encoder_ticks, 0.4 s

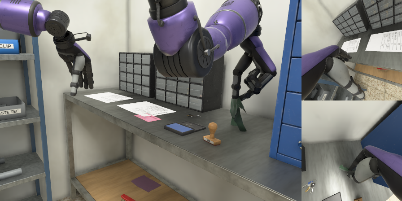R joints 21 17 30 89 -6 -106 56, 640 -766 1021, 5 41 -91, -1 -91 -41, 0, tips 27 71 215, 29 95 217, 12 79 110, -18 75 98, -39 73 89. L joints 63 14 -92 88 25 -75 85, 764 -25 1008, 0 0 -100, -100 0 0, 168, tips 26 19 216, 37 -182 218, 7 -183 219, -22 -184 213, -49 -181 180. Torso joints 794. Camera -349 -502 1207, 97 11 -22, 11 -99 1
2283,2241,2388,3059,1980,846,2690,0,27,71,215,29,95,217,12,79,110,-18,75,98,-39,73,89,2760,2202,1003,3045,2334,1198,3017,168,26,19,216,37,-182,218,7,-183,219,-22,-184,213,-49,-181,180,794

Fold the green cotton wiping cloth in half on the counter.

2384,2290,2461,2915,2041,782,2678,0,28,85,210,31,82,212,11,79,110,-18,75,98,-38,73,89,2760,2202,1003,3045,2336,1197,3015,168,26,19,216,37,-182,218,7,-183,219,-22,-184,213,-49,-181,180,794
